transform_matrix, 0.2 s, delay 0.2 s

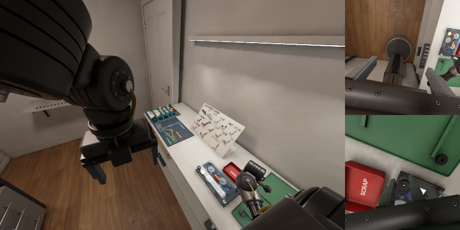R 262 -522 51, 0 0 -100, -68 73 0, 29. L 316 -2 537, 0 0 -100, 0 -100 0, 110. Base. Head -23 34. Camera 131 -35 799, 76 -32 -56, -39 -92 0
right matrix: -0.729 -0.685 0.002 0.262 -0.685 0.729 0.002 -0.522 -0.003 0.000 -1.000 0.051; gripper: 0.029
left matrix: 1.000 0.002 0.000 0.316 0.002 -1.000 0.000 -0.002 0.000 0.000 -1.000 0.537; gripper: 0.110
base: 0.000 0.000 0.000
head: -0.399 0.601

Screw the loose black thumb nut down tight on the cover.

right matrix: -0.727 -0.686 0.003 0.268 -0.686 0.727 0.000 -0.515 -0.002 -0.002 -1.000 0.050
left matrix: 1.000 0.003 -0.001 0.316 0.003 -1.000 0.000 -0.001 -0.001 0.000 -1.000 0.537
